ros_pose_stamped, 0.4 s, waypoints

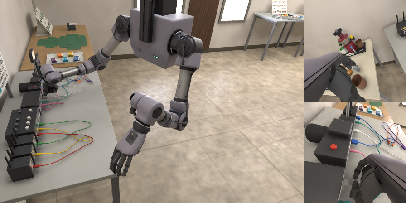R 438 -606 53, 43 5 -90, -66 -67 -35, 0, tips 16 37 106, 22 55 107, 5 44 73, -11 40 64, -27 38 58. L 521 321 263, 0 0 -100, -100 0 0, 96, tips 15 12 123, 26 -106 124, 5 -106 125, -16 -106 122, -40 -102 103. Base. Camera 863 721 897, -62 -53 -57, -68 73 6
right_pose: {position: {x: 0.4380, y: -0.6062, z: 0.0530}, orientation: {x: -0.893, y: 0.392, z: -0.191, w: 0.113}}
right_gripper: {position: 0.0000}
right_thumb: {thumb_x: 0.0164, thumb_y: 0.0372, thumb_z: 0.1062}
right_index: {index_x: 0.0216, index_y: 0.0546, index_z: 0.1073}
right_middle: {middle_x: 0.0050, middle_y: 0.0436, middle_z: 0.0728}
right_ring: {ring_x: -0.0113, ring_y: 0.0399, ring_z: 0.0644}
right_little: {little_x: -0.0271, little_y: 0.0375, little_z: 0.0580}
left_pose: {position: {x: 0.5211, y: 0.3215, z: 0.2627}, orientation: {x: 0.707, y: -0.707, z: 0.000, w: 0.000}}
left_gripper: {position: 0.0960}
left_thumb: {thumb_x: 0.0151, thumb_y: 0.0120, thumb_z: 0.1231}
left_index: {index_x: 0.0259, index_y: -0.1055, index_z: 0.1244}
left_middle: {middle_x: 0.0050, middle_y: -0.1063, middle_z: 0.1253}
left_ring: {ring_x: -0.0161, ring_y: -0.1063, ring_z: 0.1217}
left_little: {little_x: -0.0397, little_y: -0.1021, little_z: 0.1031}
base: {forward: 0.0000, left: 0.0000, turn_left: 0.000}

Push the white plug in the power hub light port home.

right_pose: {position: {x: 0.4311, y: -0.6017, z: 0.0470}, orientation: {x: -0.890, y: 0.399, z: -0.190, w: 0.115}}
right_gripper: {position: 0.0023}
right_thumb: {thumb_x: 0.0158, thumb_y: 0.0335, thumb_z: 0.1083}
right_index: {index_x: 0.0216, index_y: 0.0586, index_z: 0.1093}
right_middle: {middle_x: 0.0050, middle_y: 0.0438, middle_z: 0.0749}
right_ring: {ring_x: -0.0113, ring_y: 0.0396, ring_z: 0.0666}
right_little: {little_x: -0.0271, little_y: 0.0367, little_z: 0.0595}
left_pose: {position: {x: 0.5213, y: 0.3217, z: 0.2627}, orientation: {x: 0.707, y: -0.707, z: 0.000, w: 0.000}}
left_thumb: {thumb_x: 0.0150, thumb_y: 0.0120, thumb_z: 0.1231}
left_index: {index_x: 0.0259, index_y: -0.1054, index_z: 0.1244}
left_middle: {middle_x: 0.0050, middle_y: -0.1062, middle_z: 0.1253}
left_little: {little_x: -0.0397, little_y: -0.1020, little_z: 0.1032}
